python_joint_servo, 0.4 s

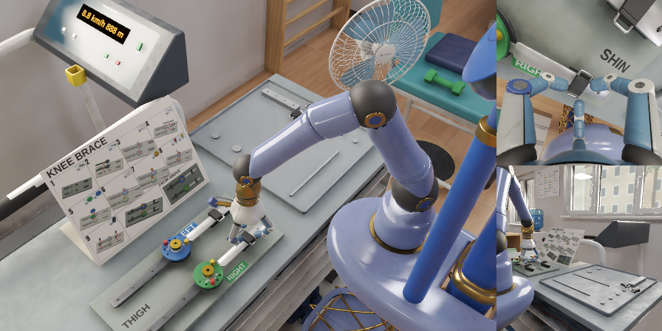R joints -55 25 -15 114 10 42 124, 366 277 63, 0 0 -100, 0 -100 0, 36, tips 0 -26 132, 22 13 132, -23 13 133. Torso joints 540. Base. Camera -133 875 1138, 44 -53 -72, -76 -65 1
arm.servo_j([-0.952, 0.430, -0.261, 1.998, 0.166, 0.733, 2.156])
arm.gripper.move(0.036)
arm.move_thumb(0.000, -0.026, 0.132)
arm.move_index(0.022, 0.013, 0.132)
arm.move_middle(-0.023, 0.013, 0.133)
torso.move(0.540)
base.move(0.000, 0.000, 0.000)

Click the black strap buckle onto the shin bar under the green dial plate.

arm.servo_j([-0.952, 0.437, -0.259, 2.002, 0.170, 0.722, 2.155])
arm.gripper.move(0.020)
arm.move_thumb(0.000, -0.019, 0.132)
arm.move_index(0.014, 0.008, 0.132)
arm.move_middle(-0.014, 0.009, 0.132)
